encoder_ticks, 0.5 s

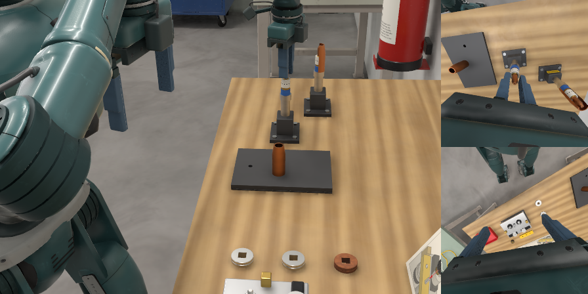R joints 103 18 -60 115 -63 114 -74, 285 -45 372, 0 0 -100, 0 100 0, 110. L joints 33 115 -52 106 107 -70 -8, 278 558 169, 0 0 -100, 6 100 0, 19. Torso joints 448. Base. Camera 667 -611 695, -38 78 -51, 91 41 -4
3218,2256,1363,3351,1335,3345,1201,110,2424,3353,1456,3249,3260,1255,1959,19,448,0,0,2048

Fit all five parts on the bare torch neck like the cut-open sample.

3218,2256,1363,3351,1335,3345,1201,110,2386,3367,1473,3250,3279,1277,2388,19,448,0,0,2048
